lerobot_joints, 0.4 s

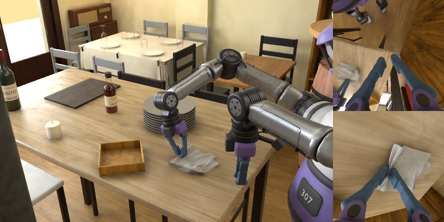R joints -60 136 52 84 130 -82 -18, 506 -291 17, -21 22 -95, -68 67 31, 2. L joints 127 21 -101 94 -56 91 -125, 428 67 163, 0 0 -100, 26 97 0, 14. Torso joints 283. Camera 738 740 711, -15 -88 -44, -98 19 -3
{"right_j1.pos": -60.4, "right_j2.pos": 135.6, "right_j3.pos": 52.1, "right_j4.pos": 84.4, "right_j5.pos": 130.4, "right_j6.pos": -81.7, "right_j7.pos": -18.2, "right_grip.pos": 2, "left_j1.pos": 127.0, "left_j2.pos": 21.3, "left_j3.pos": -101.2, "left_j4.pos": 94.5, "left_j5.pos": -55.6, "left_j6.pos": 91.0, "left_j7.pos": -125.1, "left_grip.pos": 14, "t1.pos": 282.5}

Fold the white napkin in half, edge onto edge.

{"right_j1.pos": -55.3, "right_j2.pos": 128.2, "right_j3.pos": 55.0, "right_j4.pos": 92.1, "right_j5.pos": 133.1, "right_j6.pos": -77.7, "right_j7.pos": -16.4, "right_grip.pos": 5, "left_j1.pos": 127.0, "left_j2.pos": 21.3, "left_j3.pos": -101.1, "left_j4.pos": 94.5, "left_j5.pos": -55.6, "left_j6.pos": 91.0, "left_j7.pos": -125.1, "left_grip.pos": 14, "t1.pos": 282.6}
